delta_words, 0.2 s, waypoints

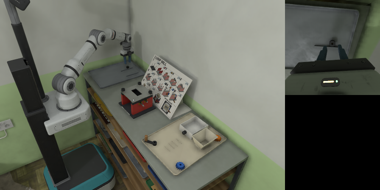R -136 952 1774, 0 100 0, 77 0 64, 37. Base. Camera 1018, 0 60 80, 100 0 0

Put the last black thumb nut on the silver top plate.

R down 13 near 1 ccw 5 B500500500
